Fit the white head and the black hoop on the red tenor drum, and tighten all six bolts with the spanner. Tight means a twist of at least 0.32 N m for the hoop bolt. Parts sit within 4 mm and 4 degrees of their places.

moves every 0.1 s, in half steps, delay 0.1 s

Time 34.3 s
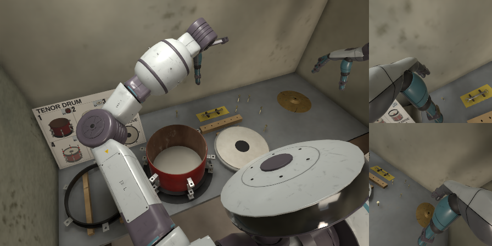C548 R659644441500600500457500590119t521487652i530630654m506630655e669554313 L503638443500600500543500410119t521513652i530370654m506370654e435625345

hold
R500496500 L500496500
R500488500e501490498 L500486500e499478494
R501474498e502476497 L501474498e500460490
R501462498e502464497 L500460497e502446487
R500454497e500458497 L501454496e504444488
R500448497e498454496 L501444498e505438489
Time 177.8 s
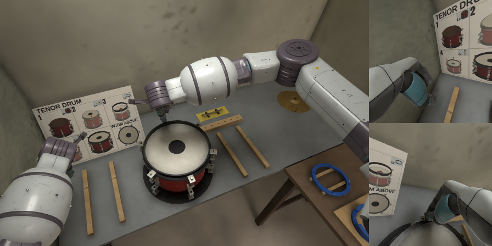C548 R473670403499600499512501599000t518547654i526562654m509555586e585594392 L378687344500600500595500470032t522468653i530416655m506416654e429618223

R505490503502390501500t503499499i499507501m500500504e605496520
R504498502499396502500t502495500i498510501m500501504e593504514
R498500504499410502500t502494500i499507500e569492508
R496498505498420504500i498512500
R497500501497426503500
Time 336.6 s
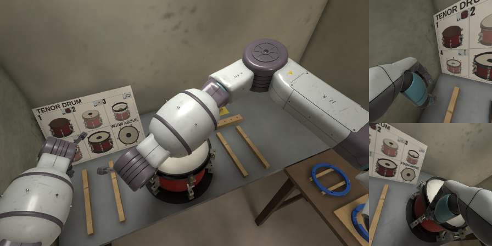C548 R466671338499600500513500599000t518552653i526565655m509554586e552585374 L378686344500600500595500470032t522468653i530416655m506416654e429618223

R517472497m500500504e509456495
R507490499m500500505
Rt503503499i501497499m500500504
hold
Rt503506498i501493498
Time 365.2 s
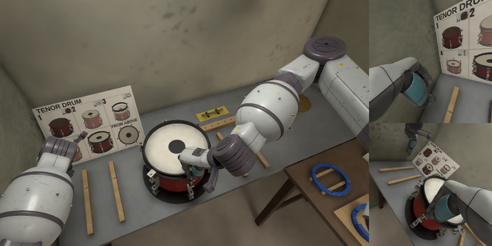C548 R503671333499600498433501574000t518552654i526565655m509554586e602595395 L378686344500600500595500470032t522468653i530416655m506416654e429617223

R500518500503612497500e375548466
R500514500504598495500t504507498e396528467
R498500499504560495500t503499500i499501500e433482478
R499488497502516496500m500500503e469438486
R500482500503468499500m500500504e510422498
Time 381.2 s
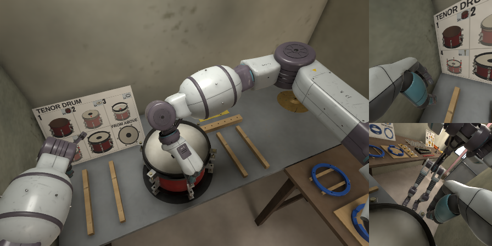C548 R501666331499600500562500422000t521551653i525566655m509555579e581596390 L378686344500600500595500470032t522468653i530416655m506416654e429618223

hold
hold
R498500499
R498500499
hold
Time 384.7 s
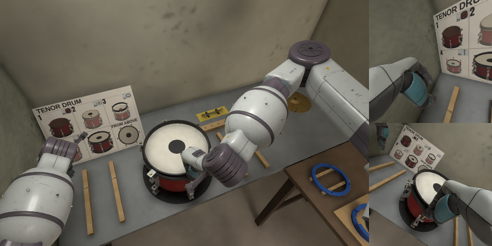C548 R503671333499600497454502589000t520551653i525565655m509556578e594597394 L378686344500600500595500470032t522468653i530416655m506416654e429618223

R502510501504592495500e404518469
R499498502504552495500e441472479
R498488504503506497500e480430491
R499486502503460499500e517426501
R501486503501432498500e551442513
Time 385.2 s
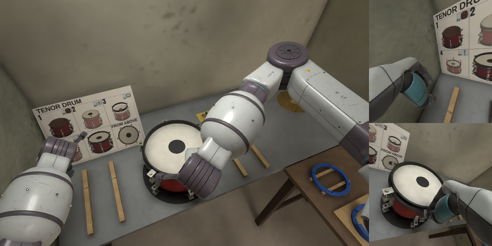C548 R503670333499600500508501600000t520551653i525565655m509556578e575595388 L378686344500600500595500470032t522468653i530416655m506416654e429617223

R500490504500414500500t503511496i502490496m500500501e584462524
R502496505500400500500t502504498i501497498m500499505e614474531
R502498505499390502500t501494500i499508501m500500507e637484528
R500496504499390502500t501490500i498511500m500498510
R499494502497394503500t501490501i499508500m500500508e636496515
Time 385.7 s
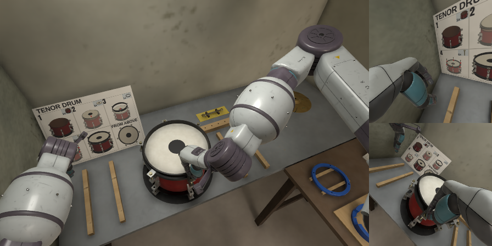C548 R503669334501600500438501579000t521550652i525567655m509555583e597585393 L378686344500600500595500470032t522468653i530416655m506416654e429618223

R499498502497406503500i499507500m500500507
R496496505497416503500i499505500m500500503e587494503
R496500505497422503500t500501500i499502500m500499502
R495498502497428503500t500505500i500496500m500499501e540474494
R495494502497438503500t500506500i501496500e515454492
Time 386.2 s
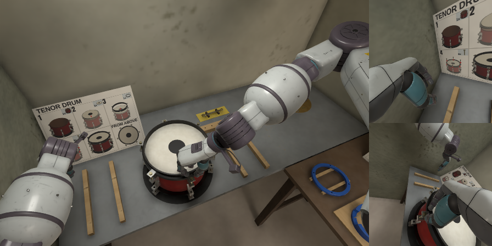C548 R503669334501600501400501502004t522541653i524576655m509554592e621583395 L378687344500600500595500470032t522468653i530416655m506416654e429618223

R496494500497444501500t500505500i501496500
R501508498498448499500t500505500i501496500
R492492503499448502500t500504500i500496500
R495496502498446499500t500505500i500496500e490536507
R496500498498444499500i500495500e491570514 Le504498502
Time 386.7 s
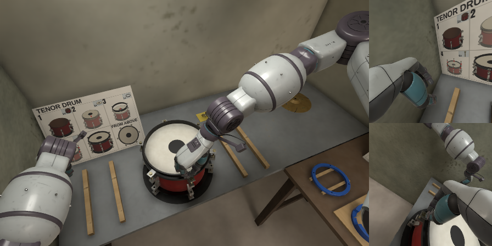C548 R502668334500600501411501454000t522549653i525570655m509554593e622576394 L378686344500600500595500470032t522468653i530416655m506416654e429618223

R496500498497442501500
R494498499497442501500t500504499i501496499
R495504496499434497500t500509497i501492497m500500497
R494500495499420497500t501513496i502489496m500499496e431538501
R494498493499410497500t501513496i502488496e418528497
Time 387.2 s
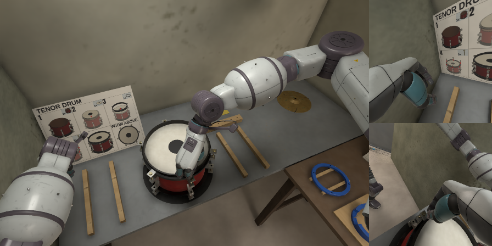C548 R501667334500600501450500414000t521551653i525567655m509554591e616591396 L378686344500600500595500470032t522468653i530416655m506416654e429617223

R496498489499398497500m500500496e394524490
R497496488501384498500t501512496m500500496e376516482
R498498486501378498500m500500496e373508474
R500496487501386498500t501511496i502489496m500500496e382498469
R500498491502426496500m500500496
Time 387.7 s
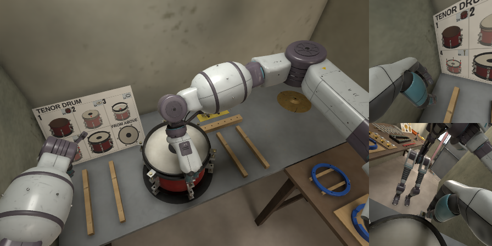C548 R501667332498600499534500406000t521552653i525567655m509554586e591596393 L378686344500600500595500470032t522468653i530416655m506416654e429618223

Rm500500496
R502498501503494497500t501512496i501488496m500501497
Rm500501498
R502504501i502488496m500501498
R508514506t501511496i502489496m500501498
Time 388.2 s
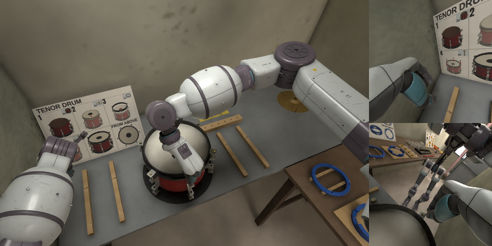C548 R501667331500600500563500422000t521552653i525567655m509554580e581596390 L378686344500600500595500470032t522468653i530416655m506416654e429617223

R515528511500502500500m500501499
R515532511500506500500
R506528507500518500500t502512496i502489496
R499518502500556500500t502512496e549506514
R500518500500596500500e589502522
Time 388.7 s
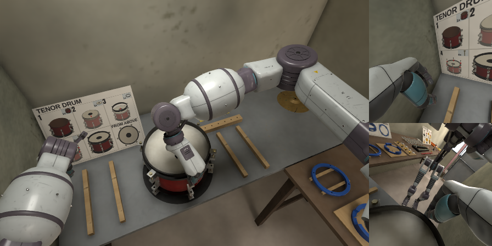C548 R503671332500600500554500416000t521552653i525567655m509556579e584599392 L378686344500600500595500470032t522468653i530416655m506416654e429617223

R501518503500616500500e613500524
R500518504497618501500t501510497i501491497e617494519
R500516504497608503500t501506498i500494498m500500502e607488512
R499516502497596503500i501494498m500499504e588480506
R499516502498584504500m500499504e568474501
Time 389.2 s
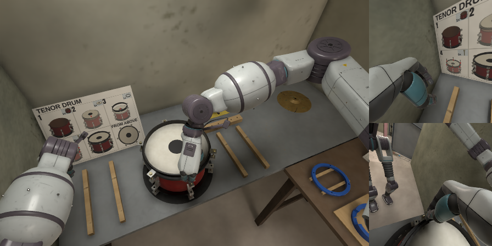C548 R503671333501600501469502405000t520553653i525568655m509556579e609595396 L378686344500600500595500470032t522468653i530416655m506416654e429618223

R499516502498572504500t502506499m500499504e554470498
R501516503498562504500e535472496
R501516503497558501500e529480498
R502518501497558501500e526514501
R502518501500558500500e529548505
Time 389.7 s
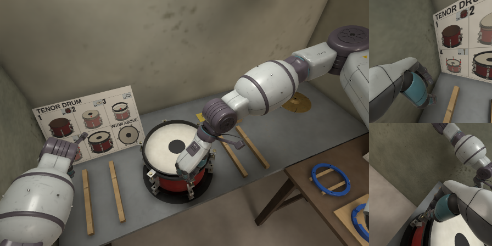C548 R503671333501600500418501443000t520555653i525569656m509554584e621586396 L378687344500600500595500470032t522468653i530416655m506416654e429618223

R504518500500560500500t502504498i501491497e526582506
R502518501500562500500t503504499i501490497e516594503
R501516503499566502500t503505498i502489496m500500499e504580502
R502516501502572501500t503507498i502488496m500501498
R502516501502580501500i502487496m500501497
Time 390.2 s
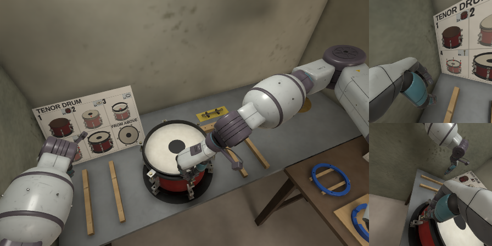C548 R502671333501600499400501494000t519556652i524570656m509554584e625602397 L378686344500600500595500470032t522468653i530416655m506416654e429617223

R500512500502574501500t503508498i502486496m500501497
R500500500500544500500t503509497i502485495m500500497e462506500
R502484501
R506468511m500500498
R508460517t503510496
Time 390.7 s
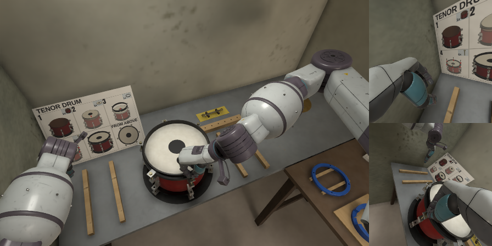C548 R503670334500600499408501540000t520554653i525568655m509555580e618606397 L378687344500600500595500470032t522468653i530416655m506416654e429618223

R508474512
hold
hold
hold
hold
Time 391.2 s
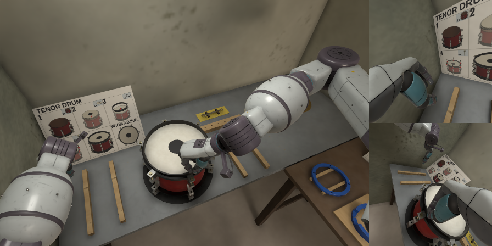C548 R504665336500600499408500540000t520553653i525567655m509555579e621603397 L378686344500600500595500470032t522468653i530416655m506416654e429618223

hold
R502500501
hold
hold
R496522489
